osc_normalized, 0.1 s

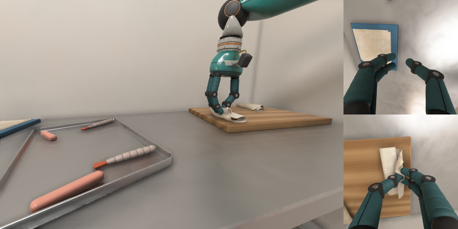R 502 -280 899, 1 5 -100, 10 99 5, 0, tips 0 -5 147, 12 8 148, -12 6 147. L 507 311 935, 21 -1 -98, -98 1 -21, 21, tips 0 20 145, 12 -19 147, -12 -18 147. Base. Head -18 12. Camera 184 -29 960, 93 -30 -21, -31 -95 0

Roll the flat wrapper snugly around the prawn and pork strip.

[-0.001, -0.009, -0.009, 0.024, -0.003, 0.001, 1.00, 0.000, 0.000, 0.000, 0.000, 0.000, 0.000, 0.000, 0.000, 0.000, 0.000, 0.000, 0.000, 0.000, 0.000, 0.000, 0.67, 0.000, 0.000, 0.000, 0.000, 0.000, 0.000, 0.000, 0.000, 0.000, 0.000, 0.000, 0.000, 0.000, 0.000]
